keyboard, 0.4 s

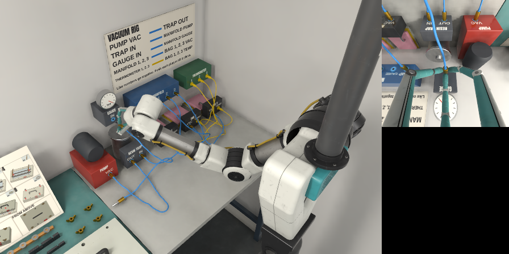R -288 872 1054, -50 69 53, -86 -36 -35, 11, tips 0 -13 199, 12 7 200, -8 5 199. Base. Camera 1101, 0 64 77, 100 0 0

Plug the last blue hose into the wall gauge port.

> a3 r1 w5 x11
